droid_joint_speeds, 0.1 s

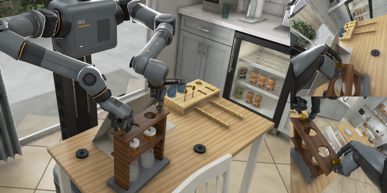R joints 80 81 -94 116 71 -34 32, 593 -201 309, -1 -1 -100, 85 53 -1, 13, tips 17 26 123, 25 65 125, 6 45 64, -14 43 56. L joints 87 19 -80 66 102 -116 -158, 554 26 306, 3 0 -100, 73 -69 2, 12, tips 16 -26 123, 25 -65 124, 6 -45 64, -14 -43 57. Torso joints 733. Base. Camera 1259 -703 937, -64 58 -51, 66 75 3

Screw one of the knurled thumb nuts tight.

[0.08, 0.05, 0.03, 0.04, 0.14, -0.07, -0.07, 1.00, 0.000, 0.000, 0.000, 0.000, 0.000, 0.000, 0.000, 0.000, 0.000, 0.000, 0.000, 0.000, 0.18, 0.05, -0.14, 0.02, 0.21, 0.04, -0.03, 1.00, 0.000, 0.000, 0.000, 0.000, -0.011, 0.003, 0.000, 0.000, 0.000, 0.000, 0.000, 0.000, -0.044, 0.000, 0.000, 0.00]
